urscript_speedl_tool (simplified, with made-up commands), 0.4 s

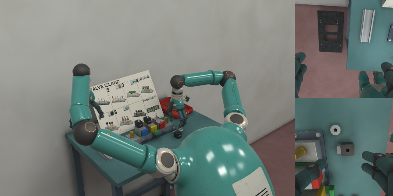R 132 913 1575, -1 100 0, 61 0 -79, 63, tips 0 -41 146, 12 39 147, -12 39 147. L -290 745 1317, 0 100 0, 79 0 61, 126, tips 0 75 145, 12 -74 147, -12 -74 147. Base. Camera 1007, -1 44 90, 100 3 0

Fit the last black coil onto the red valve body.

right: speedl(in_tool([0.006, 0.007, 0.054, 0.00, 0.00, 0.00]), a=5)
right: rq_move(127)
right: set_thumb([0.000, 0.000, 0.000])
right: set_index([0.000, 0.000, 0.000])
right: set_middle([0.000, 0.000, 0.000])
left: speedl(in_tool([0.000, 0.000, 0.000, 0.00, 0.00, 0.00]), a=5)
left: rq_move(0)
left: set_thumb([0.000, 0.000, 0.000])
left: set_index([0.000, 0.000, 0.000])
left: set_middle([0.000, 0.000, 0.000])
set_base([0.000, 0.000, 0.000])
